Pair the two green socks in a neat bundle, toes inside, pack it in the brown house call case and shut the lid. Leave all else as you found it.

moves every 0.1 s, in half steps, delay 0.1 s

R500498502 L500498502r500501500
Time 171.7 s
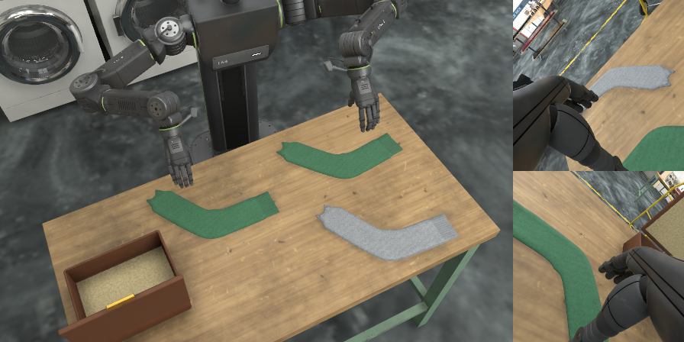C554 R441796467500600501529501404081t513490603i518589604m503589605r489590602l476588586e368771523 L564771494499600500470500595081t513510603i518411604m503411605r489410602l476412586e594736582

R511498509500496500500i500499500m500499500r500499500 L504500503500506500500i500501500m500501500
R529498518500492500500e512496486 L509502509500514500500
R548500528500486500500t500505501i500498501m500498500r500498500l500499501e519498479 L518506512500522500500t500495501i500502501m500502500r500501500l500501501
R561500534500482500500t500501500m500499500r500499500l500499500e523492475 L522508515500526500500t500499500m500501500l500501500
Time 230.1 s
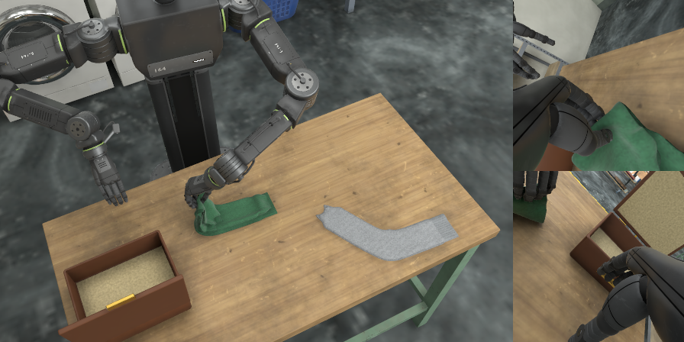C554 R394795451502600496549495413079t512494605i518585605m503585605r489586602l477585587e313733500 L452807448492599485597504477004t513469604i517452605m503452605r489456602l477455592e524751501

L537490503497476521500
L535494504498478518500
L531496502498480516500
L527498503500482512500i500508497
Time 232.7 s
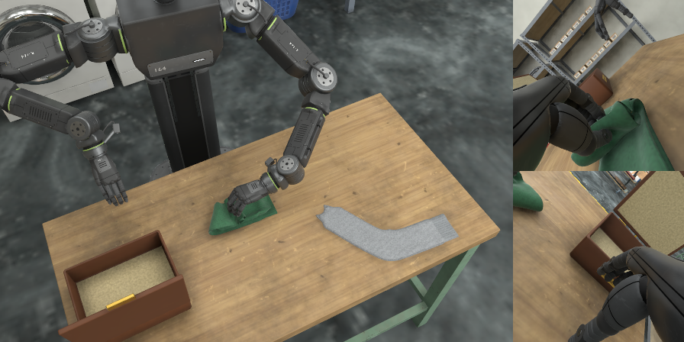C554 R395795451502600496549495413079t512494605i518585605m503585605r489586602l477585587e314732500 L476818448450583476577555533004t512468603i517452605m503452605r489456602l477455592e539772531

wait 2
L500498502500500500500
hold
Lt502488496
L502500504502500498500t501492497i500505498m500502498r500499500l500498500
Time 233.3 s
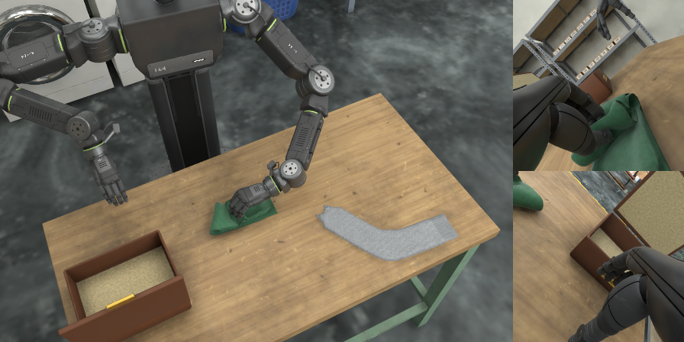C554 R395795451502600496549495413079t512494605i518585605m503585605r489586602l477585587e314733500 L477820448448582477575557533004t512468603i517452605m503452605r489456602l477455592e537775531

L505502507503500492500t501499500i500500499m500499500r500495500l499494500
L509500509508500483500t500509501i500492500m500492500r501490500l500489500
L511500511511500476500t500505501i500496500m500497500r501493500l500493500
L513496510514500470500t500510501i500492501m500493500r500491500l500492500
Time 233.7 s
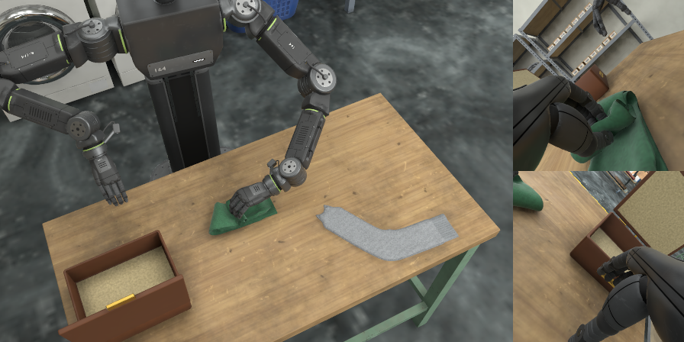C554 R395795451502600496549495413079t512494605i518585605m503585605r489586602l477585587e314733500 L478820449453586479578551535013t512473604i518448605m503447605r489449602l476447592e538773531

L516494512516500466500t500503500i500498500m500498500r500496500l501496500
L520492514517500463500t500507500i500493500m500493500r500492500l501492500
L522492515517500463500t500501500i500499500m500499500r500498500l501498500
L524490513516500466500t500506500i500494500m500494500r500494500l500494500e517436474
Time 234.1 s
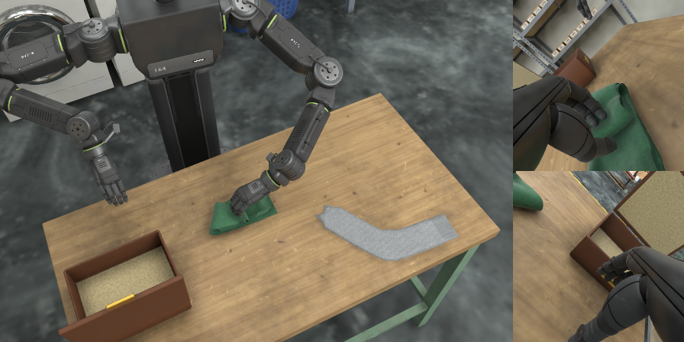C554 R395795451502600496549495413079t512494605i518585605m503585605r489586602l477585587e314733500 L481820451471595488587531539025t512479605i518441605m503442605r490441602l477439592e542764528

L524488513514500468500t500508500i500493500m500492500r500493500l500493500
L524486511513500472500i500493500m500493500l500493500
L526484513511500476500
L530480514
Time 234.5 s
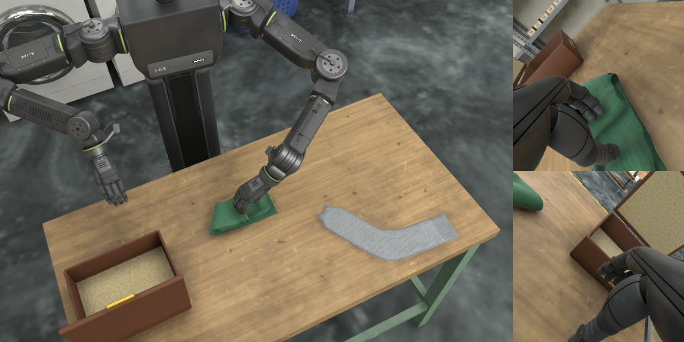C554 R395795451502600496549495413079t512494605i518585605m503585605r489586602l477585587e313733500 L486818453490599496591511541040t512487605i518434605m503434605r490434602l477432592e545754524

L534478516503500492500
L539480519500502498500
L543484521498502502500
L545492522499500504500
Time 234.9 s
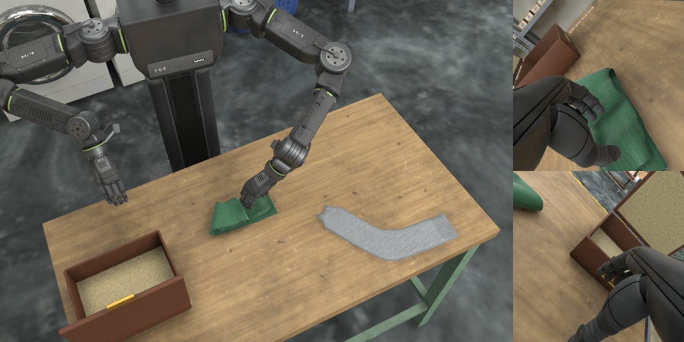C554 R395795451502600496549495413079t512494605i518585605m503585605r489586602l477585587e313733500 L492815455495600498591506540041t512488605i518434605m503434605r490434602l477432592e548750526

L543498519499500506500
L530502512
L515502506
L504500503
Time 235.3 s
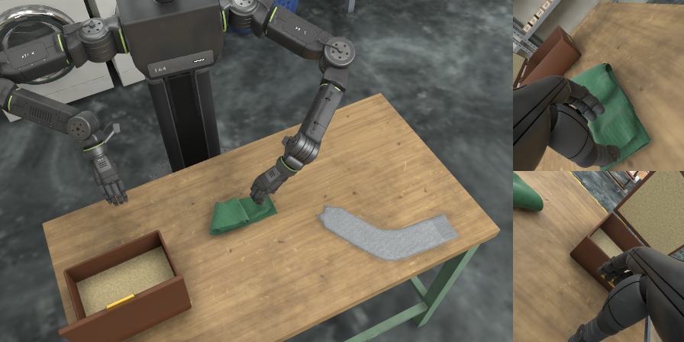C554 R395795451502600496549495413079t512494605i518585605m503585605r489586602l477585587e313733500 L499815458492600497591509540041t512488605i518434605m503434605r490434602l477432592e551750531

hold
hold
L506510499504504503500t500499500i500501500m500501500r500501500l500501500
L513520494509510505500t500498500i500501500l500502500
L511530494i500502500
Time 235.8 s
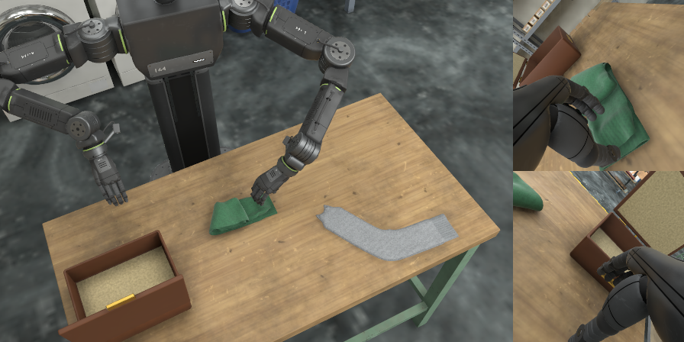C554 R395795451502600496549495413079t512494605i518585605m503585605r489586602l477585587e313733500 L499815458491600498591509540041t512487605i518434605m503434605r490434602l477432592e551751532

L506534497504506503500i500501500m500501500
L500534502e489514489
L501530504500500500500
L500522502500500498500
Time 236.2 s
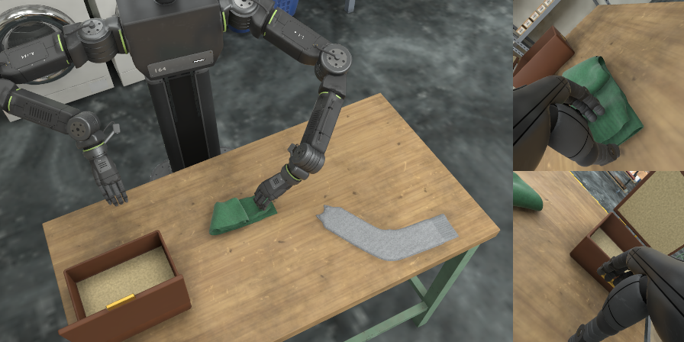C554 R395795451502600496549495413079t512494605i518585605m503585605r489586602l477585587e313733500 L500821457489599502593510536038t512486605i518435605m503435605r490435602l477434592e548755529

L500514502t500497500i500503500m500503500r500503500l500502500
L496508501i500501500m500501500r500506500l500506500
L494502499498500502500t501492499i500504500m500502500r500506500
L492502499t500496500i500505500m500505500l500503500
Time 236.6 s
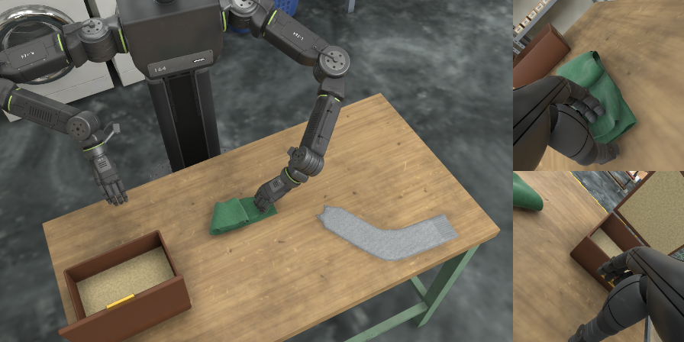C554 R395795451502600496549495413079t512494605i518585605m503585605r489586602l477585587e314732500 L500824457489599502593509536035t512484605i518437605m503437605r490438603l477436592e547755528

L492502497499500504500t500496500i500505500r500506500l500505500
L492502497499500504500t500497500i500505500m500504500r500506500l500505500
L492502499499500504500t500496500i500505500m500504500r500506500l500505500
L492500499t500496500i500505500m500504500r500505500l500505500
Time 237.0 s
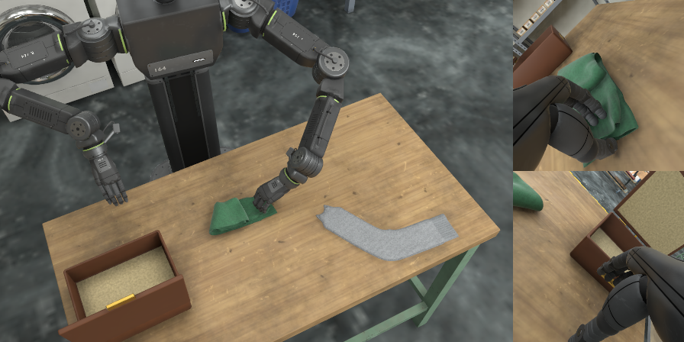C554 R395795451502600496549495413079t512494605i518585605m503585605r489586602l477585587e314732500 L499824457487599501593512536024t513479604i518443605m503442605r490445603l477442592e547756528

L492500499498500502500t500496500i500505500m500504501l500504500
Lt500496500i500504500m500504501
Lt500499500i500501500m500499501r500502500l500502500
Lt500494499i500503500m500500499r500504500l500504500
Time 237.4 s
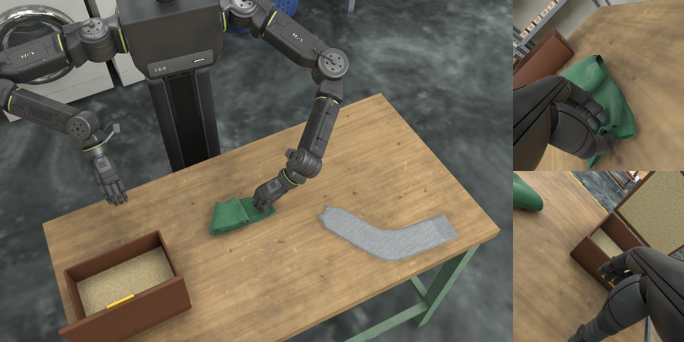C554 R395795451502600496549495413079t512494605i518585605m503585605r489586602l477585587e314732500 L497824456485599500592513536014t513475605i518449605m503448605r490450603l477447592e546757528

Lt500498500i500502500m500502500r500503500l500502500
Lt500495500i500504500m500504501l500502500
hold
Lt500497499m500500499r500503500l500504500
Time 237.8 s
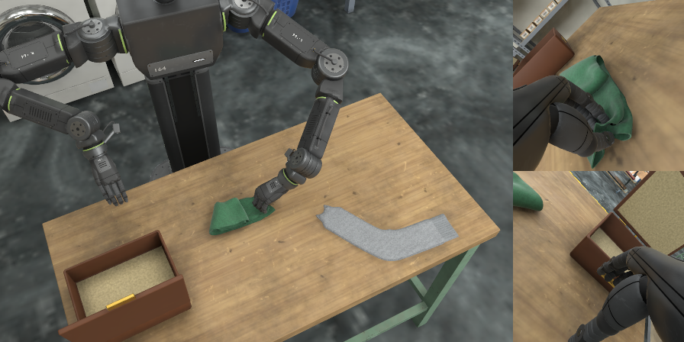C554 R394795451502600496549495413079t512494605i518585605m503585605r489586602l477585587e314732500 L497824456485599500592514536008t513471604i518450606m503450605r490453603l477450592e546757528

L500502502t500491497i499506498m500502499r500505500l500505500
Lt500498499i500502499m500501500r500502500l500502500
Lt500494499i500504499m500503500r500503499l500502500
Lt501489496i500506498m500503499
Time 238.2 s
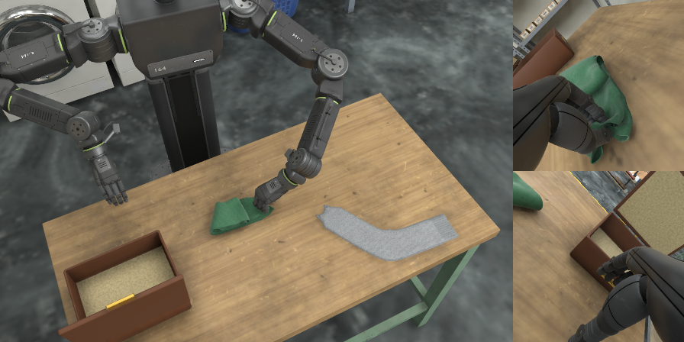C554 R395795451502600496549495413079t512494605i518585605m503585605r489586602l477585587e314732500 L497824456485599500592514536001t513467604i518454605m503453605r489457602l476455592e546757528

Lt501487495i499507497
Lm500503499l500501500
Lt501490496
Li500507498
Lt501489496
hold
Lt501490496
Lt501492497i499506498r500501500l500501500
Lt500494498i499505498m500501500
L500498502
L498490502501500494500t501489496i500507497m500503499
L496480501500498488500t501488495i500508497
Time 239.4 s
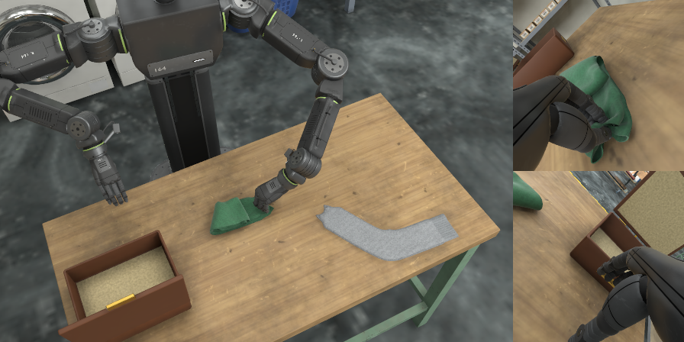C554 R395795451502600496549495413079t512494605i518585605m503585605r489586602l477585587e314732500 L497824456485599500592513536000t513466604i517454605m503453605r489459602l476457592e546757528

L490468499501498480500
L483462496503498473500
L477458493508500467500
L472460489510500464500e483442448
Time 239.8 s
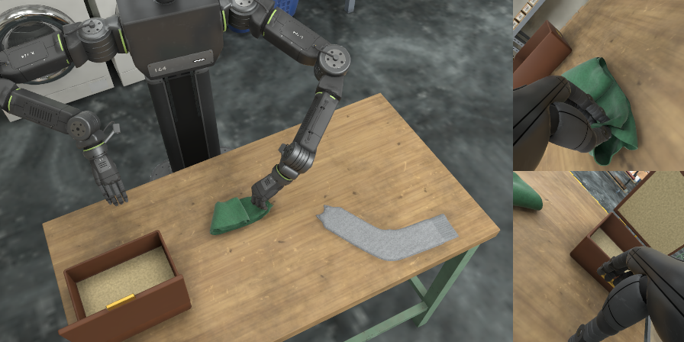C554 R395795451502600496549495413079t512494605i518585605m503585605r489586602l477585587e314732500 L496819456498600502593501537000t513465603i518453605m503454605r489459602l476457592e547752526

L468462488511500464500
L464466489513498464500
L462470487513498464500
L460474485512498466500
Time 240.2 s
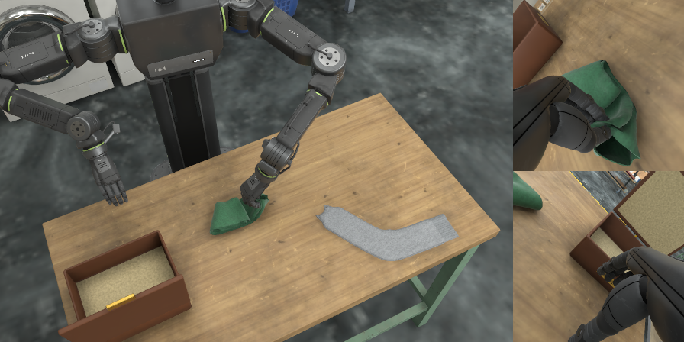C554 R395795451502600496549495413079t512494605i518585605m503585605r489586602l477585587e314733500 L491813453520598509590478537000t513465603i518454605m503454605r489459602l476457592e543743516

L462478485511500472500
L464484489509500477500
L477490493506500485500
hold
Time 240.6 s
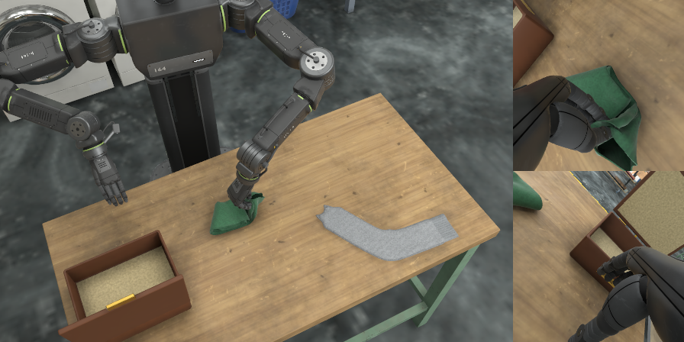C554 R394795451502600496549495413079t512494605i518585605m503585605r489586602l477585587e314733500 L485809451536592515585461535000t513465603i518454605m503454605r489459602l476457592e535738506

hold
hold
L492500499501500496500
L481502494505500489500
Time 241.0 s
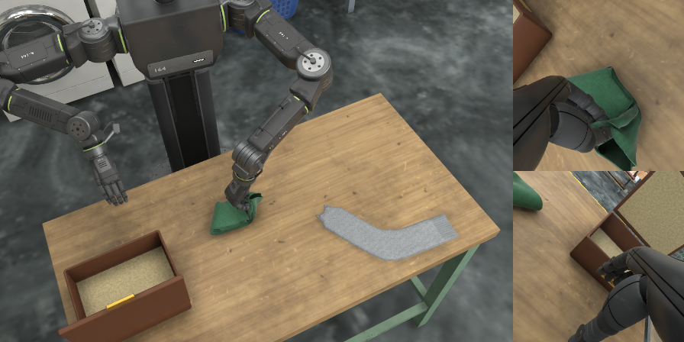C554 R395795451502600496549495413079t512494605i518585605m503585605r489586602l477585587e313733500 L484809451538591516584459535000t513465603i518454605m503454605r489459602l476457592e533737504

L470504490508500481500
L464506489509498477500
L462510487509498475500
L464512487511498474500
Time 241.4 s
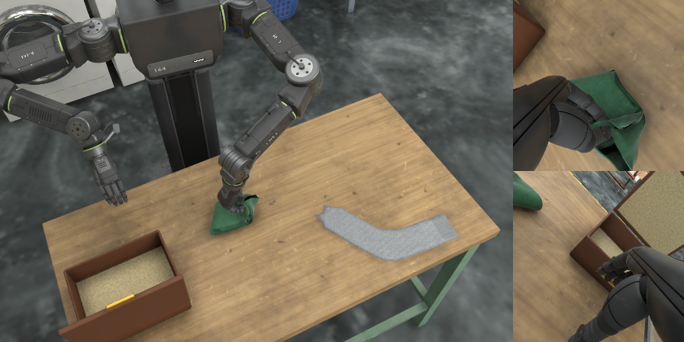C554 R394795451502600496549495413079t512494605i518585605m503585605r489586602l477585587e313733500 L479810449547586521579448533000t513465603i518454605m503454605r489459602l476457592e525737499

L468518486511500474500
L470522488511500474500e415506465
L477524491509500477500e424508474
L481522494506500481500e435508478
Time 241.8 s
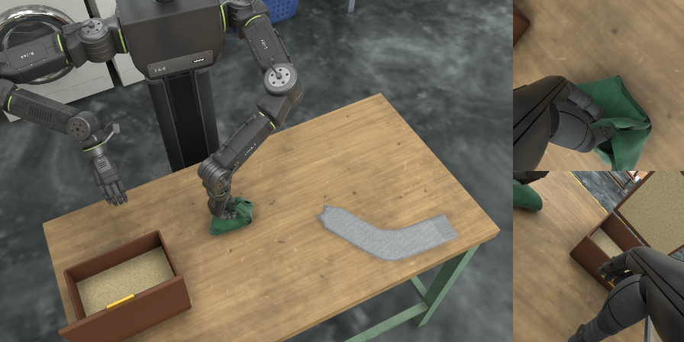C554 R394795451502600496549495413079t512494605i518585605m503585605r489586602l477585587e314733500 L474813446560576527570434529000t513465603i518454605m503454605r489459602l476457592e512738492

L490514497503500490500e460506489
hold
hold
hold
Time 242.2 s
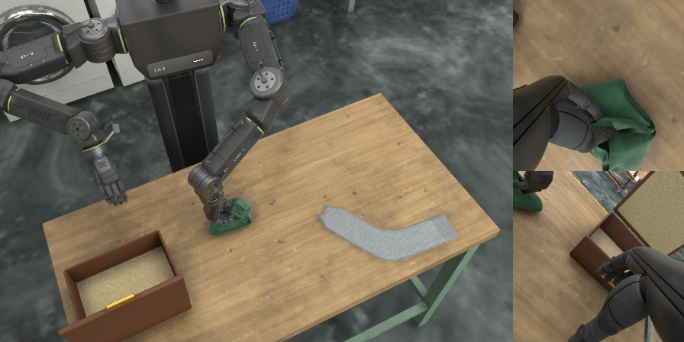C554 R394795451502600496549495413079t512494605i518585605m503585605r489586602l477585587e314733500 L472815445564571529565429528000t513465603i518454605m503454605r489459602l476457592e503739490

hold
L498498502497500506500
L496498501494500513500t501493497i499505498m501501499r500498500l500498500
L496496501492500519500t501500500i500500499m500498500r500494500l500495500
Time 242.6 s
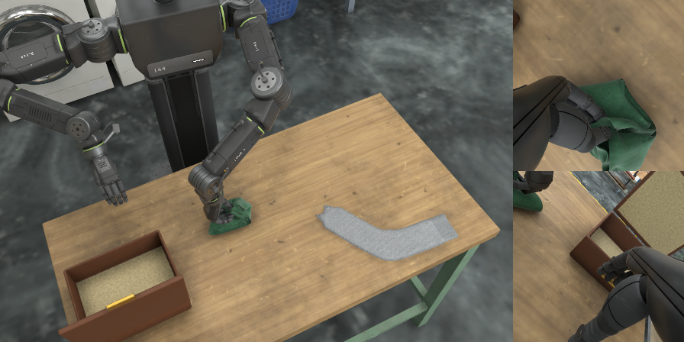C554 R394795451502600496549495413079t512494605i518585605m503585605r489586602l477585587e314732500 L471815445563572528566431529000t513465603i518454605m503454605r489459602l476457592e504739490

L496496501491500523500t500505501i500497500m500496501r500492500l500491500
L496496501489500526500t500509501i500494500m500494501r500492500l500491500
L494496501487500528500i500496500m500496500l500495500
L494496501486500530500t500508500i500494500m500494500r500493500l500494500
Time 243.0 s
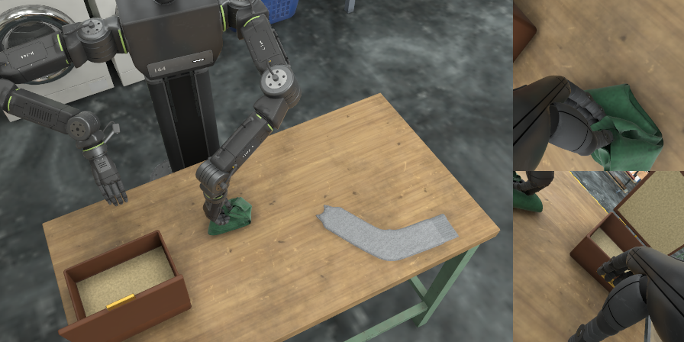C554 R394795451502600496549495413079t512494605i518585605m503585605r489586602l477585587e314732500 L470815445553582523575442532009t513471604i518450605m503449605r489450602l476448592e510739492

L494496501486498534500t500503500i500497500m500497500r500497500l500497500
L494498501485498536500t500505500i500494500m500494500r500494500l501493500
L496498501485500536500t500503500i500497500m500497500r500497500l501496500e548516528
L494500501483500537500t500506500i500494500m500494500r500493500l500494500
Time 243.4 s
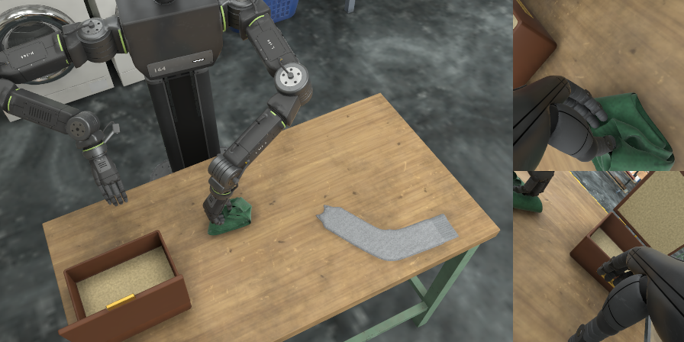C554 R394795451502600496549495413079t512494605i518585605m503585605r489586602l477585587e313732500 L468815444535592516585462537021t512477604i518444605m503444605r489444602l477442592e518741496

L492498497483500539500t500503500i500497500m500497500r500497500l500498500
L487498496483500539500t500506500i500494500m500495500r500495500l500495500
L485496494485500536500
L483488494486500532500r500497500
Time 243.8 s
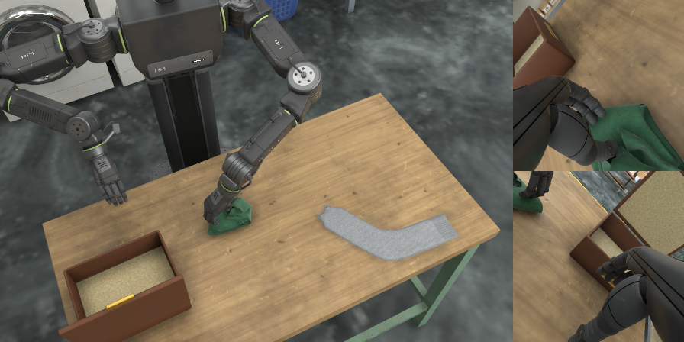C554 R394795451502600496549495413079t512494605i518585605m503585605r489586602l477585587e313733500 L466815443513599506591485539032t512483604i518438605m503439605r489438602l477436592e526745501

L483478494489500526500t500503500i500498500m500497500r500497500l500497500
L486466498496500513500t500503500i500497500m500496500r500496500l500496500
L492462501500500498500r500497500
L498466502505500489500t500505500i500495500m500495500r500495500l500495500
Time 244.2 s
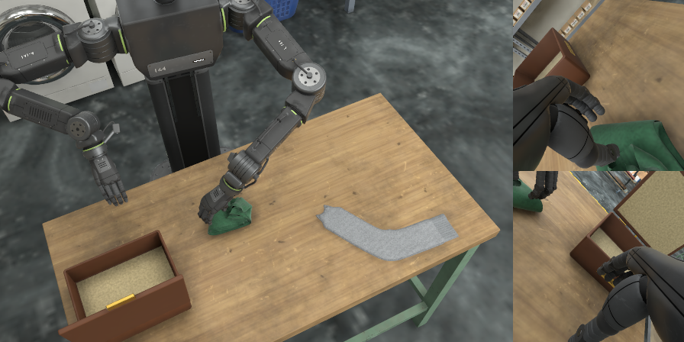C554 R394795451502600496549495413079t512494605i518585605m503585605r489586602l477585587e313733500 L462811442500600501592499540039t512486604i518435605m503434605r489434602l477432592e529749504

L505476505506500485500t500503500i500498500m500498500r500498500l500498500
L513486508506500485500t500506500i500494500m500494500r500494500l500496500e494470489
L522490511506500485500t501502500i500498500m500498500r500498500l500499500
L528494514506500487500t501506500i500494500m500494500r500494500l500495499
